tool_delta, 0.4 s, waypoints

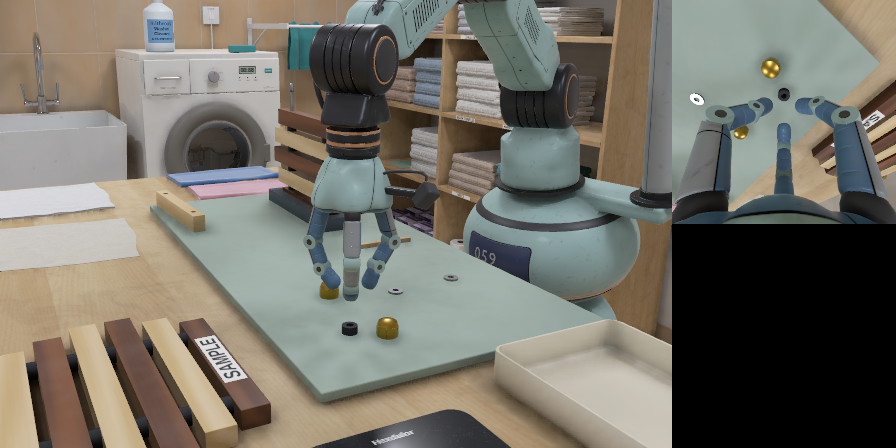R 20 282 740, 0 100 1, -87 0 -49, 30, tips 0 -23 146, 20 12 146, -20 11 146. Base. Camera 363, 0 28 96, 100 -1 0

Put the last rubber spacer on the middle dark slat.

R500500552499501500499t500501500i500500500m499500500
